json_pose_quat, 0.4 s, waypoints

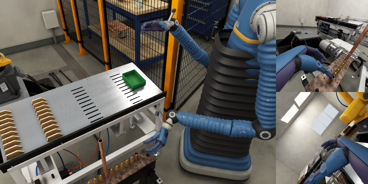R 536 31 699, -9 98 16, 100 8 4, 116, tips 15 -27 139, 23 111 142, 6 111 142, -11 111 137. L 518 427 139, 76 29 -58, 35 -93 1, 44, tips 15 -12 144, 24 -71 142, 6 -70 142, -8 -32 71. Camera 415 1202 1151, 15 -77 -62, -98 -19 0
{"right": {"position": [0.536, 0.031, 0.699], "rotation": [0.552, -0.428, -0.486, -0.526], "gripper": 0.116, "thumb": [0.015, -0.027, 0.139], "index": [0.023, 0.111, 0.142], "middle": [0.006, 0.111, 0.142], "ring": [-0.011, 0.111, 0.137]}, "left": {"position": [0.518, 0.427, 0.139], "rotation": [0.080, -0.875, -0.162, -0.450], "gripper": 0.044, "thumb": [0.015, -0.012, 0.144], "index": [0.024, -0.071, 0.142], "middle": [0.006, -0.070, 0.142], "ring": [-0.008, -0.032, 0.071]}}

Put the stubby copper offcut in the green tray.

{"right": {"rotation": [0.552, -0.427, -0.486, -0.527]}, "left": {"position": [0.522, 0.417, 0.105], "rotation": [0.084, -0.879, -0.170, -0.437], "index": [0.023, -0.071, 0.142], "middle": [0.006, -0.071, 0.142]}}
